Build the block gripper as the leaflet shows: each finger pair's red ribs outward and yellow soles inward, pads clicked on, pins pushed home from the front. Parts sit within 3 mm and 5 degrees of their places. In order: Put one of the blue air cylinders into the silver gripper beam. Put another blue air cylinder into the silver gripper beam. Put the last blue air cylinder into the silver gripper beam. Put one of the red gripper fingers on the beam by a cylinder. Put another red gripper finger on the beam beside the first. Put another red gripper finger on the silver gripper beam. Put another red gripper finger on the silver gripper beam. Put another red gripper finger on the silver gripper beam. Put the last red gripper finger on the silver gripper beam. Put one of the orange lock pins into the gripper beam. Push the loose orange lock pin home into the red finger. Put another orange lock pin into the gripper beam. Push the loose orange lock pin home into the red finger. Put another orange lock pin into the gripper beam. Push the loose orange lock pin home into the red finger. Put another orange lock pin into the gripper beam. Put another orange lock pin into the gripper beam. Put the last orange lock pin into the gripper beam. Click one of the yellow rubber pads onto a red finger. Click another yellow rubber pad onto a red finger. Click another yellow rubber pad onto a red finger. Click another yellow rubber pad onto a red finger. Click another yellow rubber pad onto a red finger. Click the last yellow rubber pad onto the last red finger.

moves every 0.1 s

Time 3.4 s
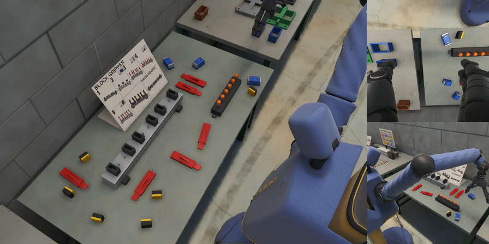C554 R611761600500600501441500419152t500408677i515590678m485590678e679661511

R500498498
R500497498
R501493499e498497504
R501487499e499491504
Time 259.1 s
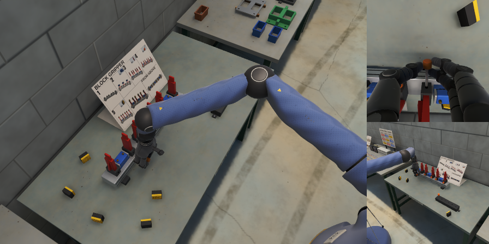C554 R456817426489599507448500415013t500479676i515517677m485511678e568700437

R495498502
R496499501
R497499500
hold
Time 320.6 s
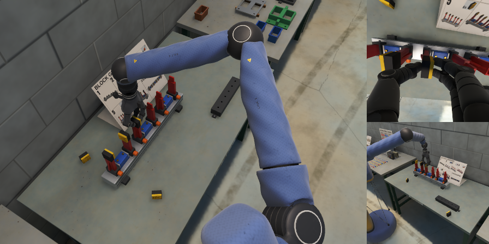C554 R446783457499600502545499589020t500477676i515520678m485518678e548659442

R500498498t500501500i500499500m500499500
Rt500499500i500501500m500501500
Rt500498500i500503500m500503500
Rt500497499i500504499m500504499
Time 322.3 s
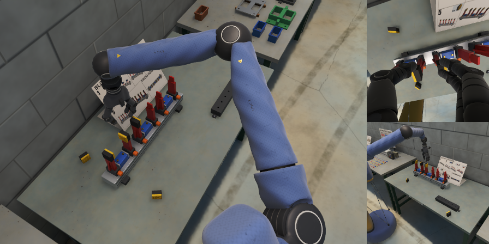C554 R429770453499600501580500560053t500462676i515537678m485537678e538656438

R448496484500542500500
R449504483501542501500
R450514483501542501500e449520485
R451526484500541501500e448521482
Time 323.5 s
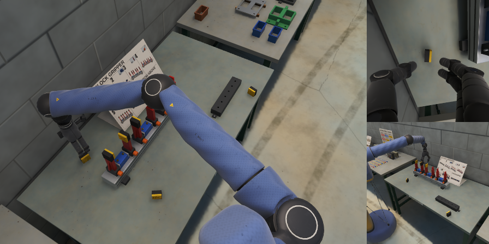C554 R377810439500600501568500427053t500462676i515537678m485537678e481691418

R501537500
R501529499
R500518498
R500507498
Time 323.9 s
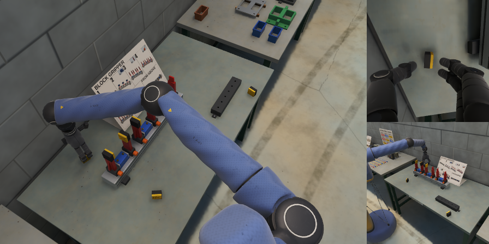C554 R377822439500600501568501427053t500462676i515537678m485537678e480699418

hold
R501499499
hold
hold
hold
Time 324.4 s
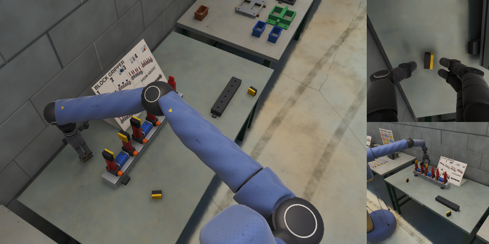C554 R378822439500600501568501427053t500462676i515537678m485537678e480700418

R501505498t500505500i500495500m500495500
R501512498
R501518499500500501500t500505500i500495500
R501521499t500505500i500495500m500496500
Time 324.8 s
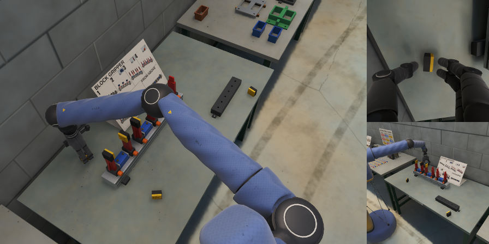C554 R378827439499600501568501427044t500466676i515533678m485533678e480703418

R501517499t500505500i500495500m500496500
R500511498t500505500i500495500m500496500
R500503498t500505500i500495500m500496500
Rt500505500i500495500m500496500
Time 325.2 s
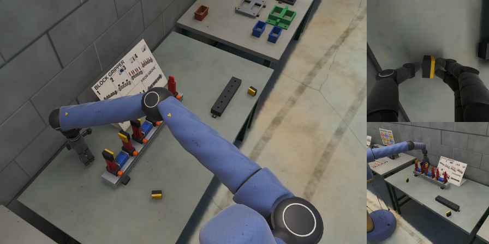C554 R378833439499600501568501427033t500472676i515527678m485528678e480707418

R501498499t500505500i500495500m500496500
Rt500505500i500495500m500496500
R500499499t500505500i500495500m500496500
Rt500499500i500499500m500496500
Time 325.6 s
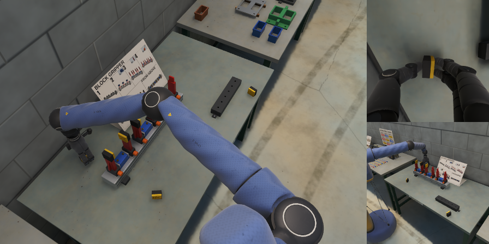C554 R378833439499600501568502427024t500477677i515523678m485524678e480707418

Rt500499500m500499500
Rt500511496i500491497m500493498
Rt500523491i500483494m500486495
Rt500530486i500477491m500480492
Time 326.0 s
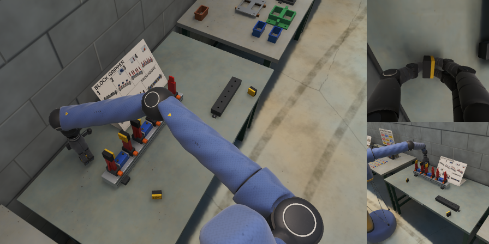C554 R378833439499600501568502427020t500480676i515522678m485522678e480707418

Rt500527487m500479492
R501499499i500476491
hold
hold
R500491499
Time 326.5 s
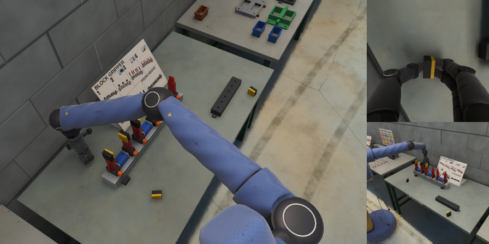C554 R378833439499600501568502427019t500481675i515521678m485522677e480707418

R501481499
R502468500500501500500
R507458502500503500500
R520453508500508500500e518473513
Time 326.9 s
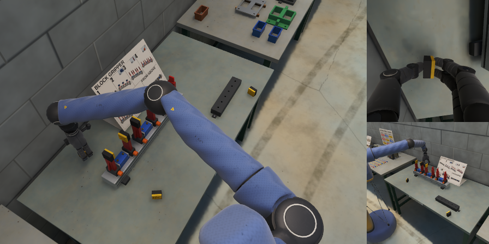C554 R379821440499600502567502425019t500481675i515521678m485522677e483699421

R533452515500514500500e530472521
R545452522499520499500e541475526
R550452525499523499500e547478527
R552452526499523499500e549479525
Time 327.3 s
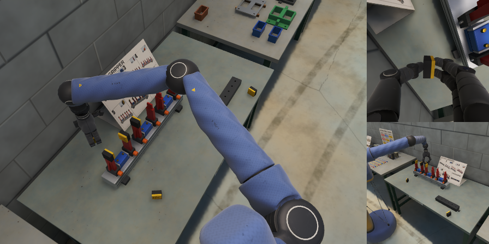C554 R397800449498600502544503410019t500481675i515521678m485522677e504686433

R552452526499523499500e547479521
R551453525499523499500
R551453525499523498500e544479513
R552457526499524498500e541467506
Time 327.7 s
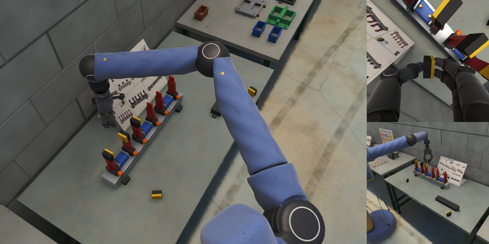C554 R420780460499600502510502401019t500481675i515521678m485522677e527675441

R551463526499524499500e537453498
R551475525500523499500e537462498
R552487525500523499500e536477501
R551498526499523499500e536492505
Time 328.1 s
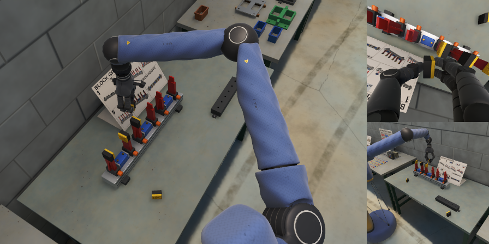C554 R443769471499600502474501403019t500481675i515521678m485522677e547659441

R548501525499521499500e535504508
R536504518500516499500e526510508
R523504510501511499500e515509505
R510502503e504505502
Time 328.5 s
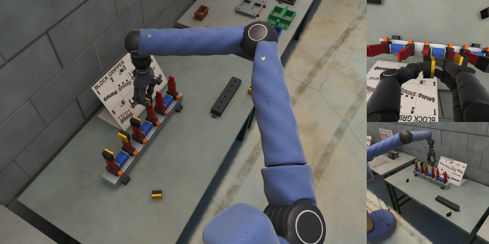C554 R460771480500600501451501413019t500481675i515521678m485522677e560660444

hold
R499498498500500500500
hold
hold
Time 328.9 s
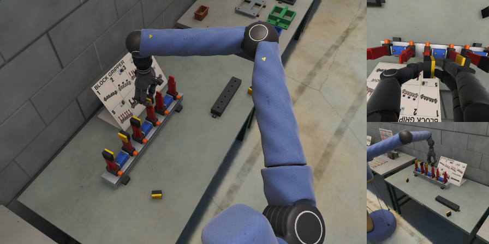C554 R460772481500600501450501414019t500481675i515521678m485522677e561661444

hold
hold
Rt500525488i500476490m500478491
hold
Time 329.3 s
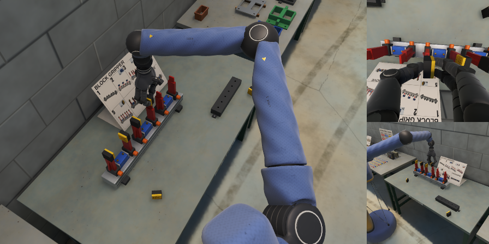C554 R460772481500600501450501414019t500481675i515521678m485522677e561661444

hold
R501500499499501501500
R501503499498501502500
R501505499499501502500
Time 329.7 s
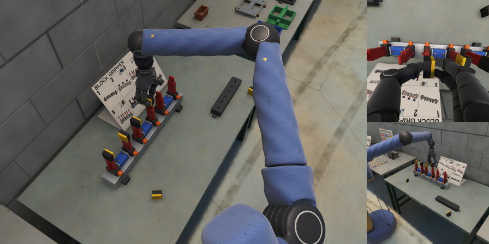C554 R461773481498600499449498414019t500481675i515521678m485522677e562662445

R500505499499501501500
R500505498
R499505498
hold
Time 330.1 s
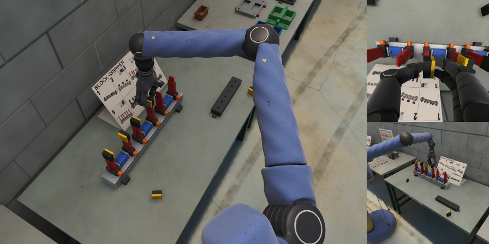C554 R460776481498600498448498414019t500480676i515522678m485522677e562664445

hold
hold
hold
R500503499
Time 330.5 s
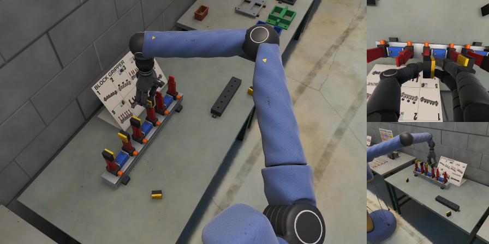C554 R460776481498600498448498414019t500480676i515522678m485522677e562664445

R500508499
R500513498
R501515498
R501514498
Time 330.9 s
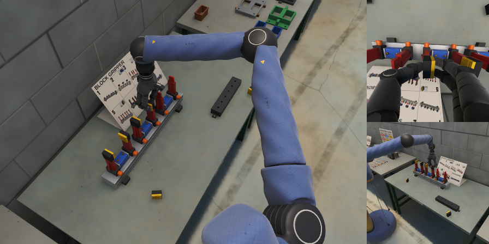C554 R461783481498600498448498414019t500480676i515522678m485522677e562667446

R500509498
R500504498
hold
R500503499
